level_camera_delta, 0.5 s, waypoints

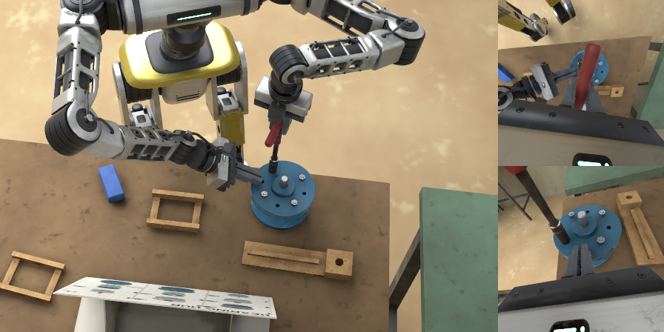R 104 1571 960, 84 55 -1, -1 0 -100, 3. L 144 1403 990, 0 100 0, 92 0 -40, 17. Base. Camera 2466, 5 84 53, 100 -6 0

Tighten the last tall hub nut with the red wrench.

R500506500500500502503 L500500499500505500483 B500500500
